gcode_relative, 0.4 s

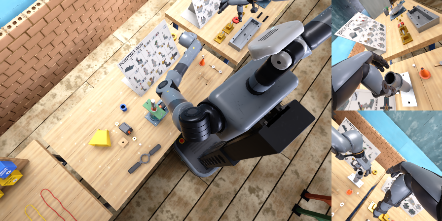R 430 -372 420, 0 -1 -100, 94 34 0, 96, tips 17 -13 122, 29 106 123, 6 107 125, -18 107 121. L 528 -221 168, 0 0 -100, -51 86 0, 57, tips 16 -10 124, 27 -84 125, 6 -84 125, -13 -40 67. Base. Camera 26 398 1302, 23 -18 -96, -63 -78 0

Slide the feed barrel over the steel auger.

T2 G91 G1 X0.2 Y-0.8 Z-20.7 A0.0 B0.0 C0.0 S57.3
